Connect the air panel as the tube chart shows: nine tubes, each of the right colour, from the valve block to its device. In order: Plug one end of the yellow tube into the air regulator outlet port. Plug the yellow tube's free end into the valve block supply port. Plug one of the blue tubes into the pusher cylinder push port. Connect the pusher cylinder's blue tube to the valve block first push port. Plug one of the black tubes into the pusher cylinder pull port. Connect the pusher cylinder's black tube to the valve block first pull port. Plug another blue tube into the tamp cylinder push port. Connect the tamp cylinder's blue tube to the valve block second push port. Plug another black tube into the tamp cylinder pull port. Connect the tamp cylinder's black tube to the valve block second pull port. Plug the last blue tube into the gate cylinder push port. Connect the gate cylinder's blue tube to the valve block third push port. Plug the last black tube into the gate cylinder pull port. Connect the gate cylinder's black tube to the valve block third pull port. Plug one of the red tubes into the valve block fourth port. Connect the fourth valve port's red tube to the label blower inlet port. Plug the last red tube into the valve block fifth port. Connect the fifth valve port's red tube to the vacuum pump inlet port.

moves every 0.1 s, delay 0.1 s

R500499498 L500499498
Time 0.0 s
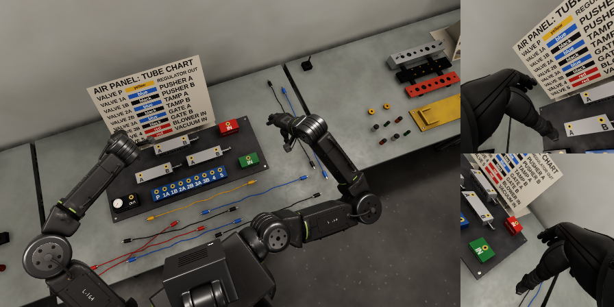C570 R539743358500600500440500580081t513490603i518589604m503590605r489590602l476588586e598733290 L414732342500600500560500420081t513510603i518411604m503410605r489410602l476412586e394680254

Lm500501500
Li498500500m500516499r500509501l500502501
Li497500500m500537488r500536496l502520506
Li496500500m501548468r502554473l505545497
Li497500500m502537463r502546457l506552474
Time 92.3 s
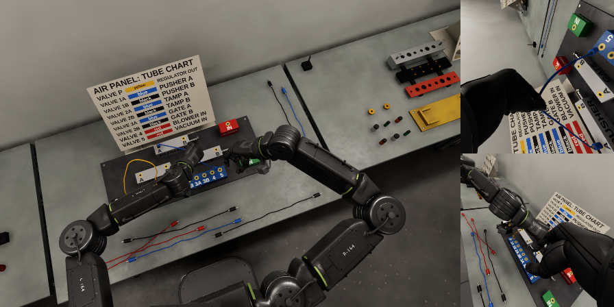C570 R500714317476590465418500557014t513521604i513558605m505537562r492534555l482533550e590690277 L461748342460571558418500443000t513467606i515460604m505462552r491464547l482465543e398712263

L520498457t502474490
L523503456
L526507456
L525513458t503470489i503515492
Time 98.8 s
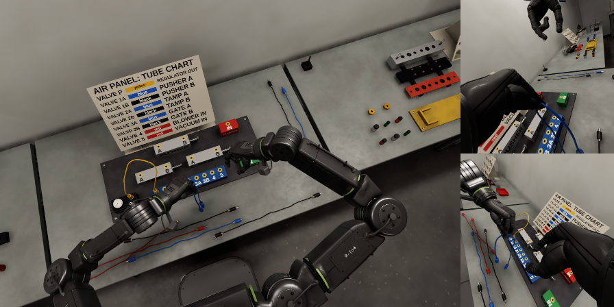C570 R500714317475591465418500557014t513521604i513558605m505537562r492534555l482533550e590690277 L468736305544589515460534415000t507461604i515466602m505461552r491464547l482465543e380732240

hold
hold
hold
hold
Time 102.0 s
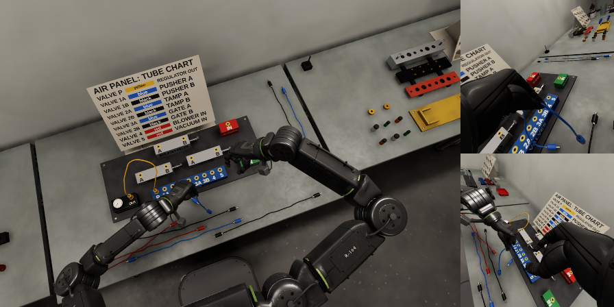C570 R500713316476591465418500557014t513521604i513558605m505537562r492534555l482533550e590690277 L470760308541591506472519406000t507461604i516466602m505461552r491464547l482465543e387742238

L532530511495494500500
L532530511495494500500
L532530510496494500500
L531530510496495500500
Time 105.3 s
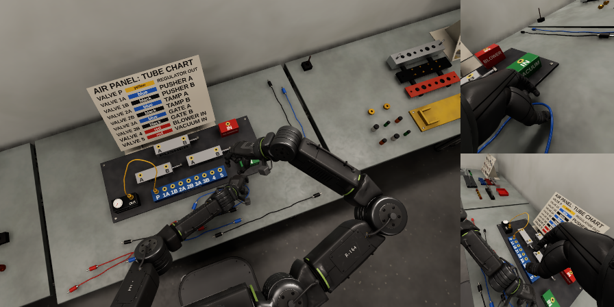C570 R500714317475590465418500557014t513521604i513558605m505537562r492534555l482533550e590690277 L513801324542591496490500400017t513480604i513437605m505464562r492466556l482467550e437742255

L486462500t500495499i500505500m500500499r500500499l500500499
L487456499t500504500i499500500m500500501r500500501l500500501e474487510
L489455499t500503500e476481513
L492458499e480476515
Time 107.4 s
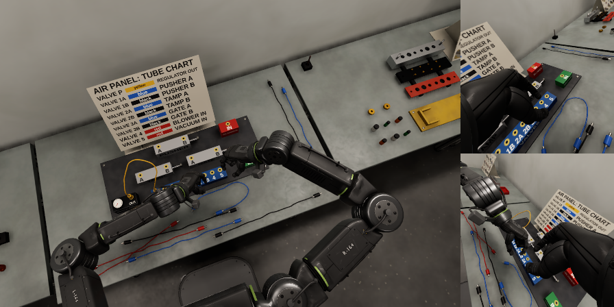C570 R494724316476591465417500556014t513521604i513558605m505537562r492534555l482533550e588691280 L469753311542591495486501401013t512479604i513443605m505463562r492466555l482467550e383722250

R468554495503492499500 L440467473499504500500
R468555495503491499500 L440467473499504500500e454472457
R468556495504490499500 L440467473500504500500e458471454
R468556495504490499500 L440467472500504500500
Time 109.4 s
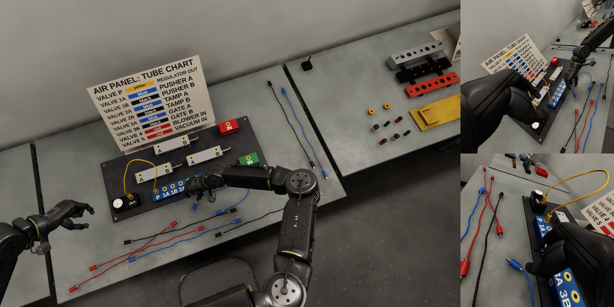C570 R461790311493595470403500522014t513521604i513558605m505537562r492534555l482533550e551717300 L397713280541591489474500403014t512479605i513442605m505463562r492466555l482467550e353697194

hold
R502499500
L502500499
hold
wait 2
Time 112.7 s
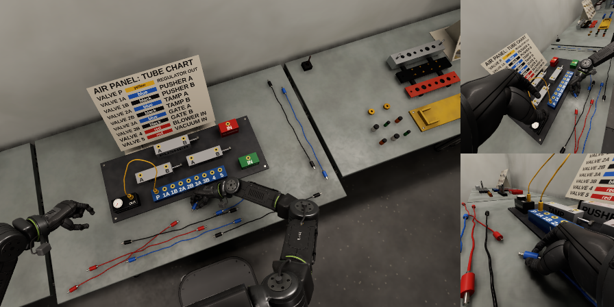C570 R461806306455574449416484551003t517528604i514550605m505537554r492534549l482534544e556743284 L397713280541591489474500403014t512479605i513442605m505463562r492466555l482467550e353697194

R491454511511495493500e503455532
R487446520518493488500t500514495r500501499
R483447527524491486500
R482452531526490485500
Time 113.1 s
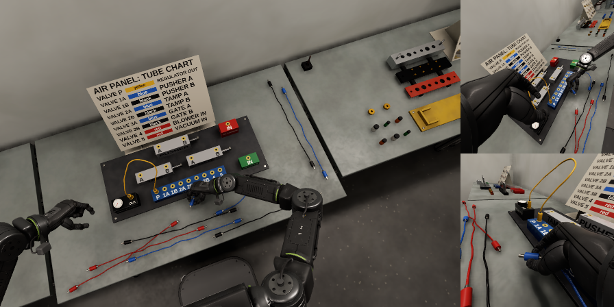C570 R458792311465584458412486545004t514527604i514550605m505538553r492535547l482535543e555726296 L397713280541591489474500403014t512479605i513442605m505463562r492466555l482467550e353697194

R480458533527490486500
R479464534528489486500t502514496r499501500
R476470533529489488500
R475475534530489489500e463467513
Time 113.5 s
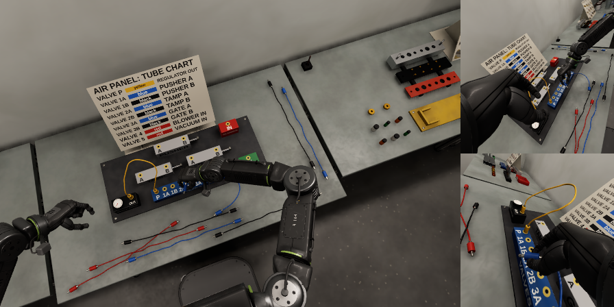C570 R453781321482596479406489532004t514528604i514550605m505538553r492535547l482535543e548712303 L397713280541591489474500403014t512479605i513442605m505463562r492466555l482467550e353696194

R473480534531489490500
R472485535531488491500
R471490535531488493500
R470494536531488495500
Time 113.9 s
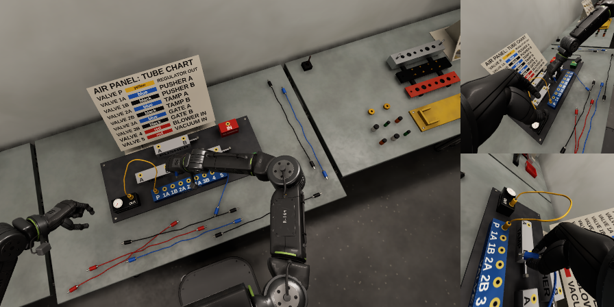C570 R444774334495599512402493516004t515528604i514550605m505538553r491536547l482535543e536703307 L397713280541591489474500403014t512479605i513442605m505463562r492466555l482467550e353696194

R469497536532488496500
R468499538532487497500
R466503539532487498500
R467507540530487500500
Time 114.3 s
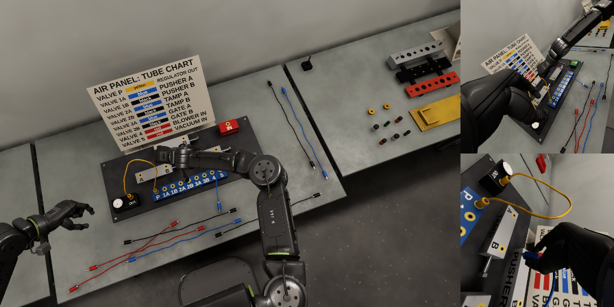C570 R432772350496587549400497497004t516528604i514550605m505538553r491536547l482535543e520704306 L397713280541591489474500403014t512479605i513442605m505463562r492466555l482467550e353696194

R471514536526489501500
R477521529521491501500
R486526518514495501500t500514495i501487495
R494526508
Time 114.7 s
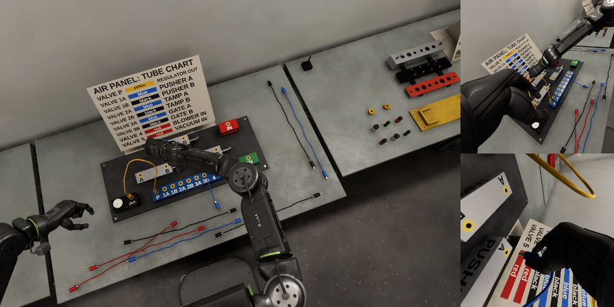C570 R422776363489570571401500484004t516528604i514550605m505538553r491536547l482535543e506712302 L397713280541591489474500403014t512479605i513442605m505463562r492466555l482467550e353696194

R500519502
hold
R502503498t500509497i501492498
Rt500506498i501496499
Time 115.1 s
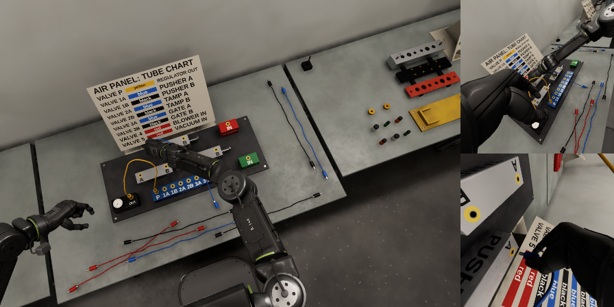C570 R421781365487567573401500483003t517528604i513550605m505538553r491536547l482535543e503716300 L397713280541591489474500403014t512479605i513442605m505463562r492466555l482467550e353696194

Rm500500501l500500501
Rt499505498i501494498r500500501
hold
hold
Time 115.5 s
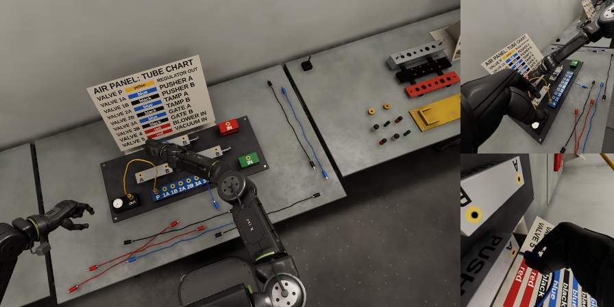C570 R421782365488567573401500483004t517528604i513551606m505538554r491536548l481535543e503716300 L397713280541591489474500403014t512479605i513442605m505463562r492466555l482467550e353696194

R503499497
hold
R503499497
hold
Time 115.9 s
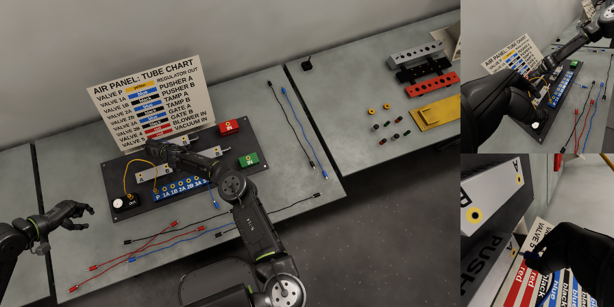C570 R421782364488567573401500483004t517527604i513550605m505538554r491536548l481535544e504717300 L397713280541591489474500403014t512479605i513442605m505463562r492466555l482467550e353696194

hold
hold
R503501498499500501500
R504503498
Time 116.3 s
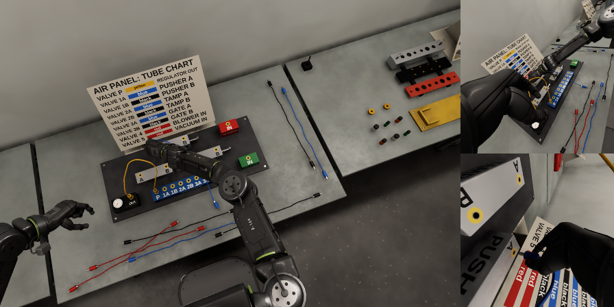C570 R421782364488567573401500483004t517527604i513550605m505538554r491536548l481535544e504717300 L397713280541591489474500403014t512479605i513442605m505463562r492466555l482467550e353696194

R504504498
R503505498
R502505498
R502505498
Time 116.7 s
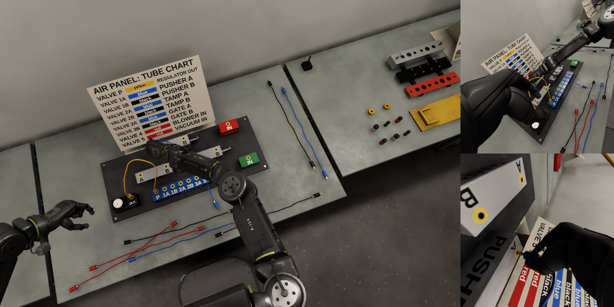C570 R422784364487567573401499483004t517527604i513550605m505538554r491536548l481535544e503718299 L397713280541591489474500403014t512479605i513442605m505463562r492466555l482467550e353696194

R502504498
R502503497t498506498m500500501l501499501
R502502497
hold
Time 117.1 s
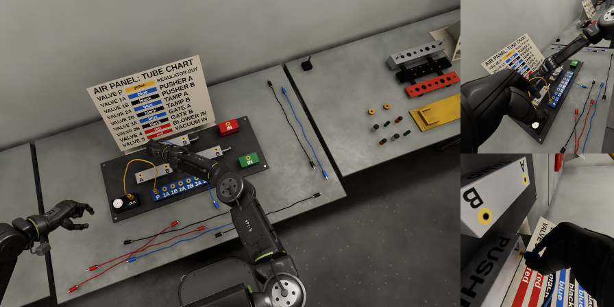C570 R422785364487567573401499483004t516528604i513551605m505538554r491536548l482534544e502718299 L397713280541591489474500403014t512479605i513442605m505463562r492466555l482467550e353696194

hold
hold
R502501498
R503503499
R503504498
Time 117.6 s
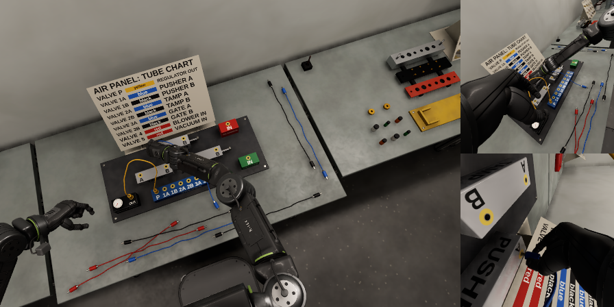C570 R422786364487567573401499483004t515528604i513551605m505538555r491536548l482534544e502719298 L397713280541591489474500403014t512479605i513442605m505463562r492466555l482467550e353696194

R503504498t501506499i501492498
Rt502508498i502490497m500500499r500500499l500500499
Rt501507499i501492498
Rt500502499i500498499
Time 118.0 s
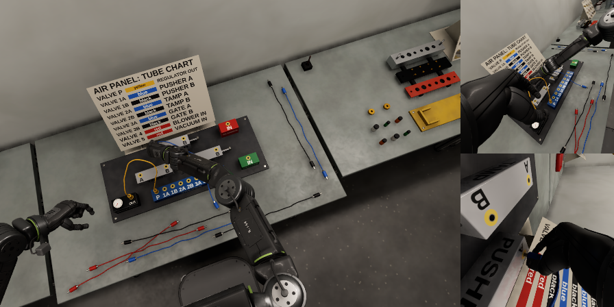C570 R422787364487567573401499483004t515528604i513550605m505538554r491536548l482534544e501719298 L397713280541591489474500403014t512479605i513442605m505463562r492466555l482467550e353696194

Rt499500500i500501500m500500501r500500501l500500501
Rt499499500i500502500m500500501r500500501
Rt500498500i500502500
Rt500498500i500502500
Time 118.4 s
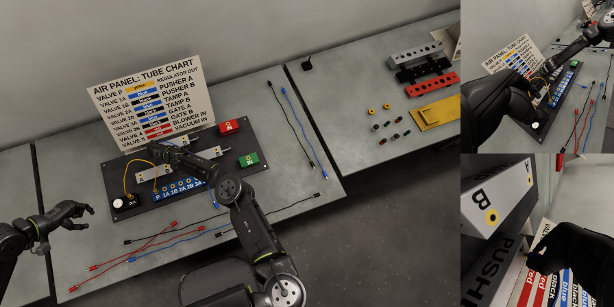C570 R422787364487567573401499483006t514526604i513552606m506538555r491536549l481534544e501719298 L397713280541591489474500403014t512479605i513442605m505463562r492466555l482467550e353696194

hold
R502498498
R502497498
R502487498
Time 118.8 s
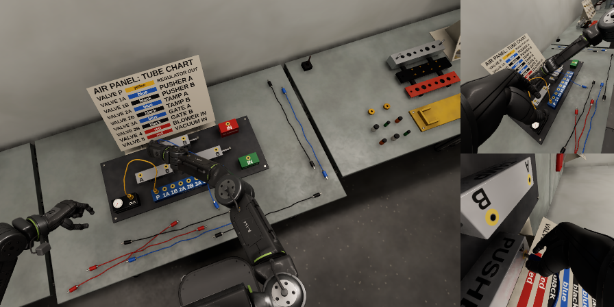C570 R422787364487567573401499483009t514525604i513554606m506538555r491536549l481534545e501719298 L397713280541591489474500403014t512479605i513442605m505463562r492466555l482467550e353696194

R501478497i500502500m500500501r500500501
R501478497t499500500m500499503l501499502
Rt499499500m500499504r500500503l501499503
Rm500500502r500498505l500500503
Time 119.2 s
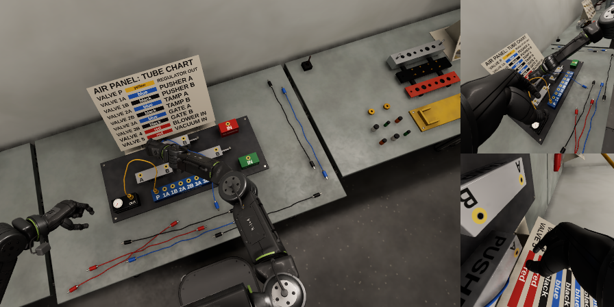C570 R422782364487567573401499483009t514525604i513555606m506537556r491536549l482534545e504717300 L397713280541591489474500403014t512479605i513442605m505463562r492466555l482467550e353696194

Rm500500502r500499504
Rm500500502r500499503l500500501
Rl500500501
R504495492t499497501i499502500m500500502r500500501
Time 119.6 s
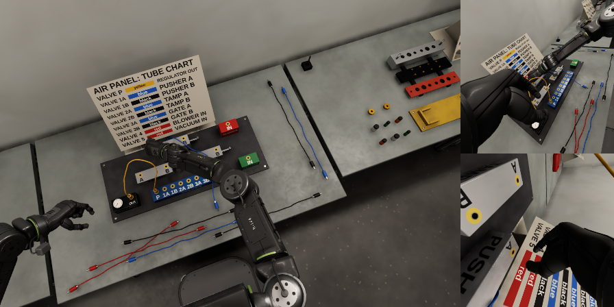C570 R421781364487567573401499483010t513524604i513556606m506537559r491534554l482534548e505716300 L397713280541591489474500403014t512479605i513442605m505463562r492466555l482467550e353696194

R506484482m500500502r500500501l500500501
R509468476496500500500t499497500
R512452474490499499500m500500502
R522452472483499496500
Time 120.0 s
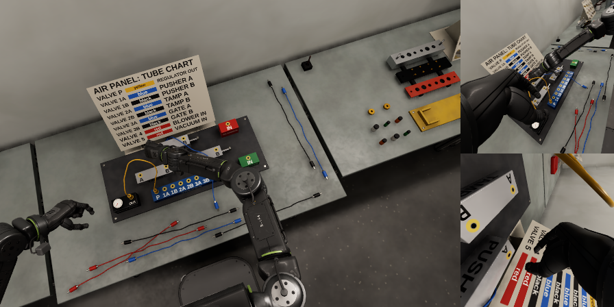C570 R423773358487570570401499483014t513521604i512558606m506537561r491534555l481534549e515714304 L397713280541591489474500403014t512479605i513442605m505463562r492466555l482467550e353696194

R538465469475498494500
R551480467470499492500
R557490466467499492500
R556495466466499491500
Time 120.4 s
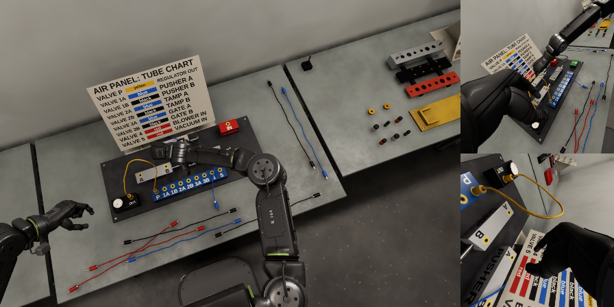C570 R437764348492588547402501483014t512520604i512558606m506537562r491534555l481534549e528698307 L397713280541591489474500403014t512479605i513442605m505463562r492466555l482467550e353696194

R554497467465498491500
R552498468465498491500
R551500469465499491500e528508496
R551506470466499491500e523510496
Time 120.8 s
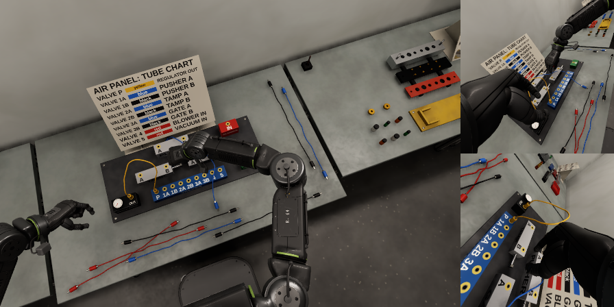C570 R455764336501599510402503480014t512520604i512558606m506537562r491534555l481534549e540699306 L397713280541591489474500403014t512479605i513442605m505463562r492466555l482467550e353696194

R550513471466500491500e519513495
R547525473466500491500e509522496
R542538477466500491500
R535549480468500491500
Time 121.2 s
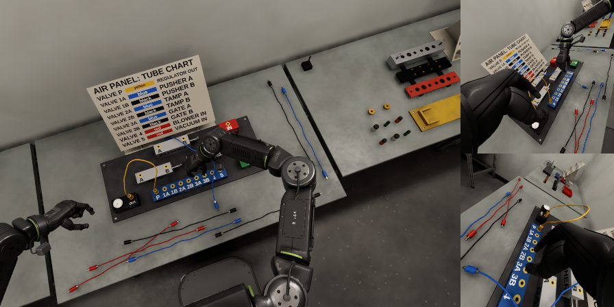C570 R470771325511596473402505479014t512520604i512558606m506537562r491534555l481534549e545705305 L397713280541591489474500403014t512479605i513442605m505463562r492466555l482467550e353696194

R527554483471500491500
R520552486476501493500
R514547487483501494500
R510536489490501496500
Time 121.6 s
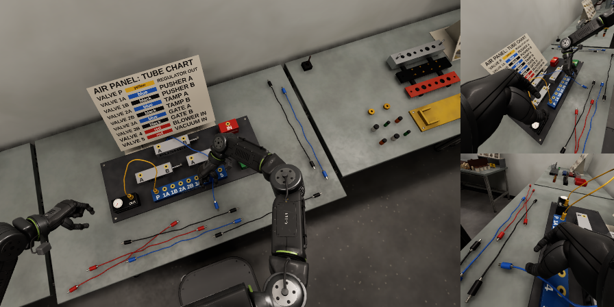C570 R478788320518582445403506478014t512520604i512558606m506537562r491534555l481534549e538719303 L397713280541591489474500403014t512479605i513442605m505463562r492466555l482467550e353696194

R505521492495500498500
R503508496
hold
hold
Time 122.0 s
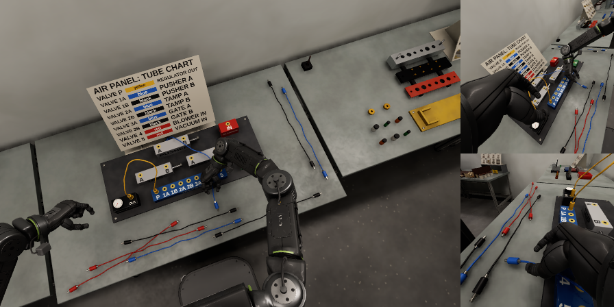C570 R479793318519579442403507477014t512520604i512558606m506537562r491534555l481534549e535723301 L397713280541591489474500403014t512479605i513442605m505463562r492466555l482467550e353696194

hold
hold
R501499500
R500499501
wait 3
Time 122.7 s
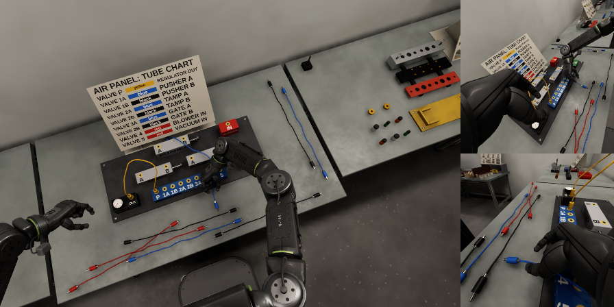C570 R479793319519579442403507477014t512520604i512558606m506537562r491534555l481534549e534723301 L397713280541591489474500403014t512479605i513442605m505463562r492466555l482467550e353696194

hold
R504504488502499501500e508497501
R506509477503497502500
R508515469504496502500
R508518470503495503500
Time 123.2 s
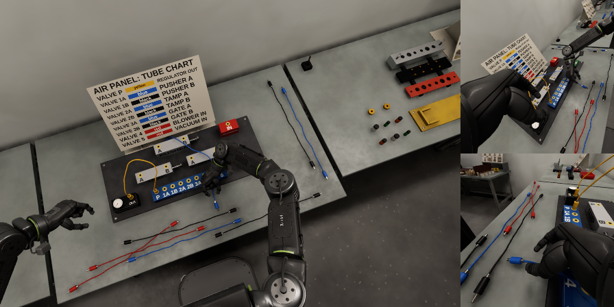C570 R480795314519580444403506476014t512520604i512558606m506537562r491534555l481534549e537722301 L397713280541591489474500403014t512479605i513442605m505463562r492466555l482467550e353696193

R507520477502496502500
R505521485
R502519492
R501515496
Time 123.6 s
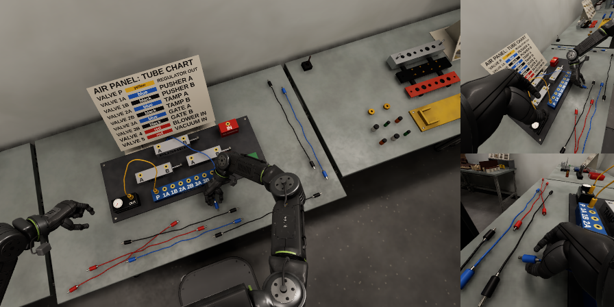C570 R482803307520582446404505472014t512520604i512558606m506537562r491534555l481534549e541726299 L397713280541591489474500403014t512479605i513442605m505463562r492466555l482467550e353696194

R501509498501500500500
hold
hold
Rt500502500i500497500l501499501
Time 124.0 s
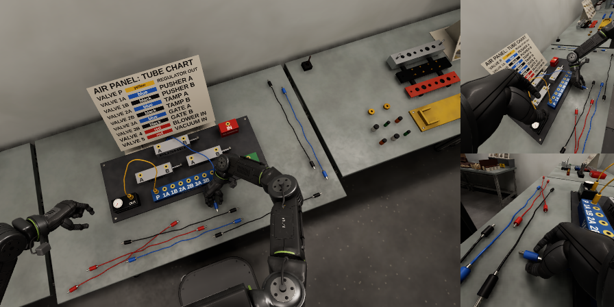C570 R482805307520582447404505472014t512520604i513558605m506537562r491534555l481534549e540727299 L397713280541591489474500403014t512479605i513442605m505463562r492466555l482467550e353696194

Rt500505500i500494500
hold
Rt500504500i500493499
Rt500504500i500493499
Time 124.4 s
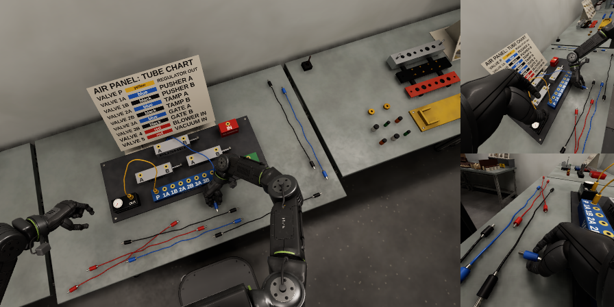C570 R481805307520582447404505472007t512525604i513553606m506537562r491534555l482533550e540727299 L397713280541591489474500403014t512479605i513442605m505463562r492466555l482467550e353696194

Ri501494500
R502501500t500499500i500499500
Rt501507498i501493498m500500499r500500499l500500499
Rt501514496i502487495m500500497r500500497l500500498
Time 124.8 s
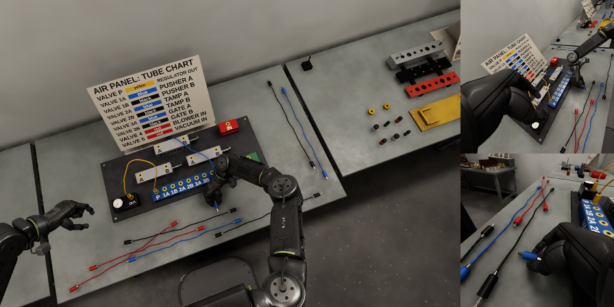C570 R482805307520582447404505472006t512525604i513550606m506537562r491534555l482533550e540727299 L397713280541591489474500403014t512479605i513442605m505463562r492466555l482467550e353696194

Rt502517495i503484494l501500498
Rm500500497l501500498
Rm500500497r500500498l501500498
Rr500500498
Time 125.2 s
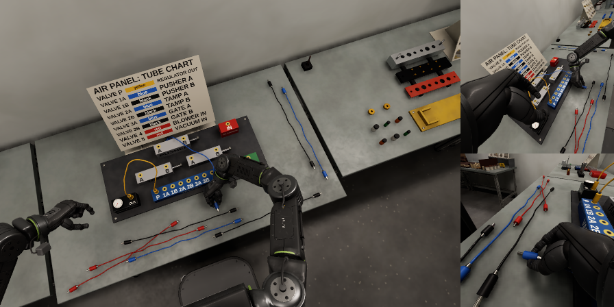C570 R482805307520582447404505472003t513527604i515549605m506537559r492534553l483533548e540727299 L397713280541591489474500403014t512479605i513442605m505463562r492466555l482467550e353696194

Rm500500497r500500498l500500498
hold
Rm500500497r500500498l500500498
hold
hold
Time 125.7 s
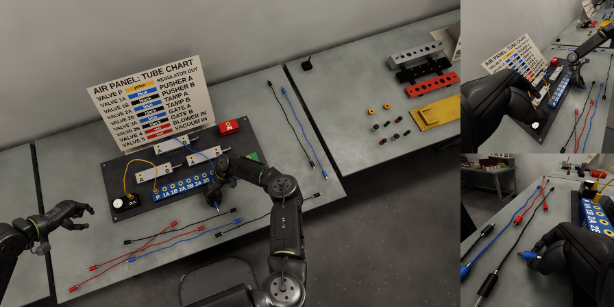C570 R482805307520582447404505472003t513528604i516549606m506537555r492534550l482533545e540727299 L397713280541591489474500403014t512479605i513442605m505463562r492466555l482467550e353696194

R501489499m500501498r500501498l500501499
R501477500e509485506
R499462503t501513496i500487495l500501499e513476508
R497455505501500501500t501511497i499488496r500501499l500501499e512473509
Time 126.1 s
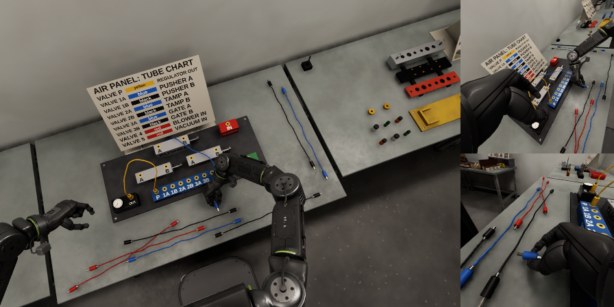C570 R482800307520583447404506472004t512527604i515549606m506538553r492534548l482534544e543723300 L397713280541591489474500403014t512479605i513442605m505463562r492466555l482467550e353696194

R494451508504501502500t502513496i500487495e514471507
R491451511508501504500t502514495i502485494l500501499e514471506
R489452515511502505500t502515495r500501499e513471505
R487453518513502505500
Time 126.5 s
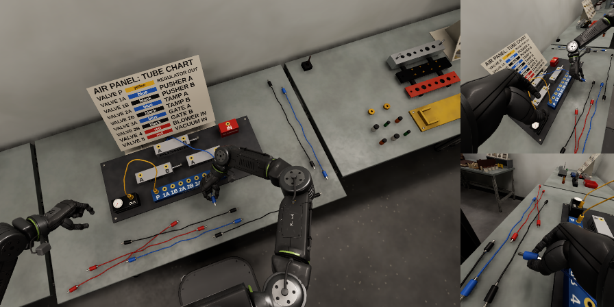C570 R479784311517587454404504473004t512527604i514549605m506538553r492535547l482535543e548713302 L397713280541591489474500403014t512479605i513442605m505463562r492466555l482467550e353696194

R485454519514503505500t502513496i502487495
R484455520515502506500t502509497i501492497
R484456520515502506500t501507498i500493498m500500501r499500500l500500501
R484456520515502506500r500500501e502475503
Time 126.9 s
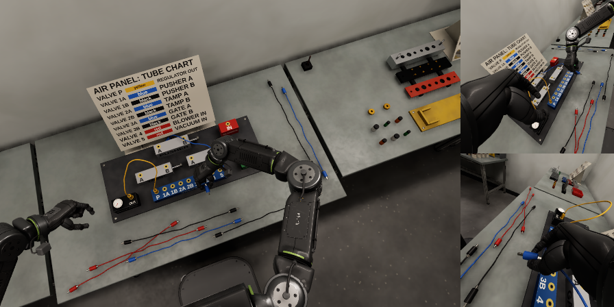C570 R473769319510594469403503476004t512527604i514550605m506538553r492536547l482535543e551705303 L397713280541591489474500403014t512479605i513442605m505463562r492466555l482467550e353696194

R484456520515503505500t501507498m500500502
R484456520515503505500r500500501l501499501
R483457521515503505500
R482458522515503505500
